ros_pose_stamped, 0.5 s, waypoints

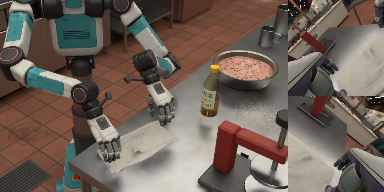R 628 118 59, 0 0 -100, 82 57 0, 51, tips 15 14 122, 21 81 123, 4 80 123, -12 81 120, -28 83 106. L 482 303 77, 1 1 -100, -87 -49 -2, 51, tips 15 -14 122, 21 -80 123, 4 -80 123, -13 -81 120, -28 -83 106. Camera 1591 122 914, -83 10 -55, 11 99 1
right_pose: {position: {x: 0.6275, y: 0.1183, z: 0.0592}, orientation: {x: -0.466, y: -0.885, z: 0.000, w: 0.000}}
right_gripper: {position: 0.0515}
right_thumb: {thumb_x: 0.0152, thumb_y: 0.0140, thumb_z: 0.1223}
right_index: {index_x: 0.0210, index_y: 0.0805, index_z: 0.1230}
right_middle: {middle_x: 0.0042, middle_y: 0.0805, middle_z: 0.1229}
right_ring: {ring_x: -0.0124, ring_y: 0.0809, ring_z: 0.1199}
right_little: {little_x: -0.0281, little_y: 0.0830, little_z: 0.1058}
left_pose: {position: {x: 0.4816, y: 0.3025, z: 0.0772}, orientation: {x: -0.862, y: 0.507, z: -0.004, w: 0.007}}
left_gripper: {position: 0.0513}
left_thumb: {thumb_x: 0.0151, thumb_y: -0.0139, thumb_z: 0.1221}
left_index: {index_x: 0.0212, index_y: -0.0801, index_z: 0.1230}
left_middle: {middle_x: 0.0041, middle_y: -0.0801, middle_z: 0.1229}
left_ring: {ring_x: -0.0126, ring_y: -0.0805, ring_z: 0.1197}
left_little: {little_x: -0.0279, little_y: -0.0831, little_z: 0.1060}

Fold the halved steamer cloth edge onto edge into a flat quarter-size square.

right_pose: {position: {x: 0.6186, y: 0.1377, z: 0.0502}, orientation: {x: -0.465, y: -0.886, z: 0.003, w: -0.002}}
right_gripper: {position: 0.0496}
right_thumb: {thumb_x: 0.0152, thumb_y: 0.0149, thumb_z: 0.1223}
right_index: {index_x: 0.0210, index_y: 0.0794, index_z: 0.1226}
right_middle: {middle_x: 0.0042, middle_y: 0.0799, middle_z: 0.1229}
right_ring: {ring_x: -0.0125, ring_y: 0.0812, ring_z: 0.1199}
right_little: {little_x: -0.0275, little_y: 0.0821, little_z: 0.1070}
left_pose: {position: {x: 0.5008, y: 0.3135, z: 0.0511}, orientation: {x: -0.869, y: 0.495, z: 0.000, w: 0.001}}
left_gripper: {position: 0.0493}
left_thumb: {thumb_x: 0.0152, thumb_y: -0.0156, thumb_z: 0.1221}
left_index: {index_x: 0.0210, index_y: -0.0800, index_z: 0.1230}
left_middle: {middle_x: 0.0040, middle_y: -0.0798, middle_z: 0.1229}
left_ring: {ring_x: -0.0126, ring_y: -0.0807, ring_z: 0.1197}
left_little: {little_x: -0.0269, little_y: -0.0814, little_z: 0.1064}
